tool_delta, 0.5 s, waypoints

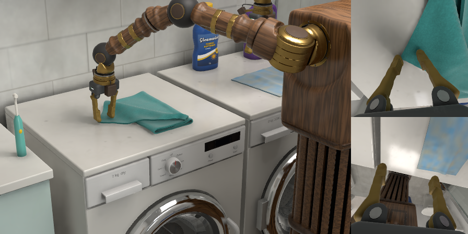R 293 591 1950, 0 100 0, 80 0 59, 100. L -231 751 1731, -6 100 8, 77 0 63, 34. Camera 1628, 0 40 92, 100 0 0

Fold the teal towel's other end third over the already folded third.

R499500499 L499503510500500500479
